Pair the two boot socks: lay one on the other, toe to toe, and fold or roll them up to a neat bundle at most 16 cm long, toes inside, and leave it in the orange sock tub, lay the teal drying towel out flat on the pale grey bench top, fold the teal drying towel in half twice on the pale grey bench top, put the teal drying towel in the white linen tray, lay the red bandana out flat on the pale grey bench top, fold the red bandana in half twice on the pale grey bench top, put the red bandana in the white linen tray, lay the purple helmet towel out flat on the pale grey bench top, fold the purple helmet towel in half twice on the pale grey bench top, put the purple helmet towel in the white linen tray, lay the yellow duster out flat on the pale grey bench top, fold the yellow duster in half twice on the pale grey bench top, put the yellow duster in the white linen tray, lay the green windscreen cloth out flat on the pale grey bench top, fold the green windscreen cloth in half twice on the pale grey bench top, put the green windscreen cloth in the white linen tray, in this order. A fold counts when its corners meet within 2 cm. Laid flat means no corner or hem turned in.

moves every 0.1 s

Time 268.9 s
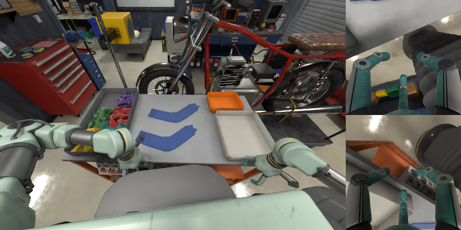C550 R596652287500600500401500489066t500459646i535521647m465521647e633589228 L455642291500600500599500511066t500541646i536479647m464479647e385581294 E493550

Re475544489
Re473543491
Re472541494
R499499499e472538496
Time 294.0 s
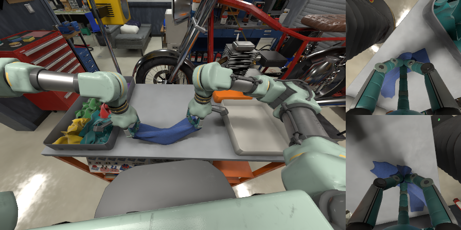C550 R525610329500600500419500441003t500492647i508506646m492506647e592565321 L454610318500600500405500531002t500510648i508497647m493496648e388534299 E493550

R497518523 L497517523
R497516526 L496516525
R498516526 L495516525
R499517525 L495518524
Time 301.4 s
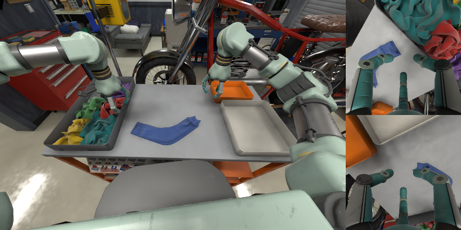C550 R550595368499600499419499441051t500467647i529517647m471517647e596556319 L436595345500600500405500531050t500533647i528483646m472484647e384531295 E493550

R503498501 L498498500
hold
hold
hold
R492503493t500492500i507504500m493504500
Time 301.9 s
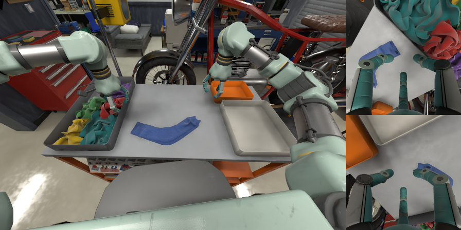C550 R551595368500600499419499441051t500467647i529517647m471517647e597556319 L435595345500600500405500531050t500533647i528483646m472484647e384530295 E493550

R484508488t500488500i510506500m490506500
R474516481500501500500i509505500
R469522477
R466527474500502500500
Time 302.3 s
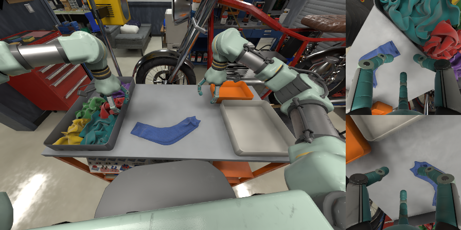C550 R544599364500600499419499442072t500456647i538522647m462522647e595559319 L435595345500600500405500531050t500533647i528483646m472484647e384530295 E493550

R467531474500502500500
R469534476500502500500
R471538478500502500500
R474541480500502500500e486535501
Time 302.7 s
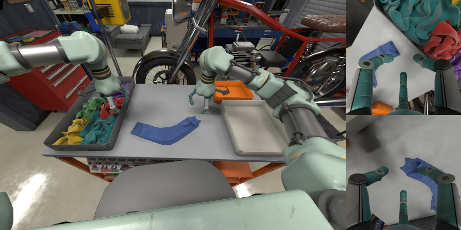C550 R534610356500600499417500444073t500455647i538522647m461522647e592566320 L435595345500600500405500531050t500533647i528483646m472484647e385530295 E493550

R477544481500502500500
R482545484
R486544487
R491539492
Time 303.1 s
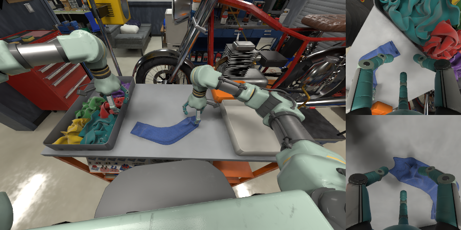C550 R527624351500600499416500445073t500455647i539522647m461522647e589577320 L435594345500600500405500531050t500533647i528483646m472484647e385530295 E493550

R496531495
R499518498
hold
hold
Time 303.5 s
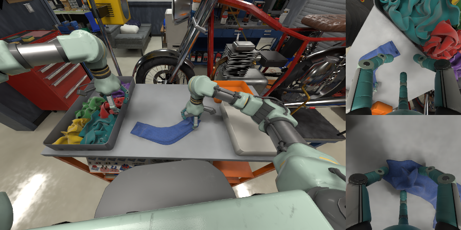C550 R526632350500600499416500445073t500455647i539522647m462522647e587583318 L435594345500600500405500531050t500533647i528483646m472484647e385530295 E493550

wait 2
Rt500502500i499499500m501499500
Rt500505500i496498500m504497500
hold
Rt500505500i496498500m504498500
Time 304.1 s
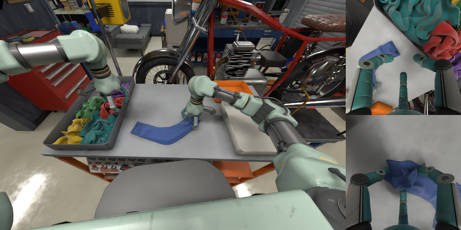C550 R526632350500600499416499445068t500459647i537521646m464521646e588583318 L435595345500600500405500531050t500533647i528483646m472484647e385530295 E493550

Rt500505500i496498500m504498500
Rt500505500i496498500m504498500
Rt500505500i496498500m504498500
Rt500505500i496498500m504498500
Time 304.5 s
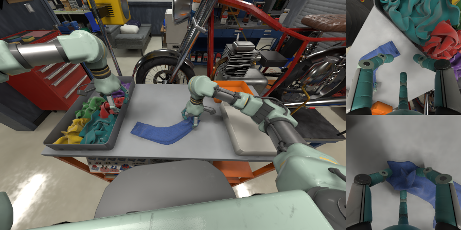C550 R526632350500600499416499445060t500464647i534520646m467519646e588583318 L435595345500600500405500531050t500533647i528483646m472484647e385530295 E493550

Rt500505500i496498500m504498500
Rt500505500i496498500m504498500
Rt500505500i497498500m504498500
Rt500505500i497498500m504498500
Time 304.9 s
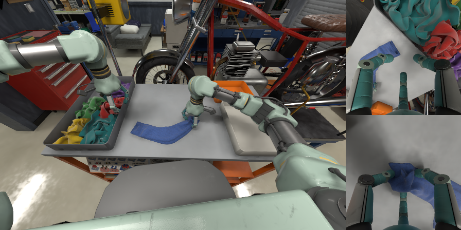C550 R526632350500600499416499445048t500471647i529517646m471516646e588583318 L435594345500600500405500531050t500533647i528483646m472484647e385530295 E493550

Rt500505500i497498501
Rt500505500i497498501m503498501
R500499499t500505500i497498501m503498501
R498494497500501500500t500505500i496497500m504498500
